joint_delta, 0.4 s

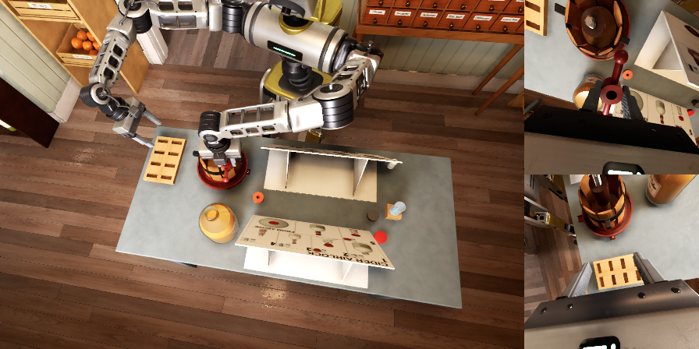R joints 111 52 -117 73 -49 86 85, 486 -291 1084, -15 41 -90, 94 35 0, 76. L joints 117 5 -115 77 -58 77 92, 466 -10 1098, 0 0 -100, -50 87 0, 34. Torso joints 477. Base. Camera 717 320 1922, -30 -24 -92, -50 87 -7

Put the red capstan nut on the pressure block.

R501500500500500501501500 L523446484492542477703490 T499 B500500500
